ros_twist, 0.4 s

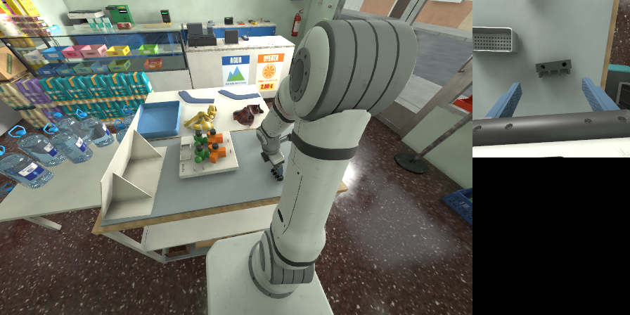R 425 -123 112, 7 -31 -95, -98 -18 -1, 91. Base. Camera 1 136 678, 66 -12 -74, -18 -98 0

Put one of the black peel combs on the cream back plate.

twist: {linear: {x: -0.008, y: -0.034, z: -0.052}, angular: {x: -0.03, y: 0.02, z: 0.07}}
gripper: {position: 0.091}
cmd_vel: {linear: {x: 0.000, y: 0.000}, angular: {z: 0.000}}
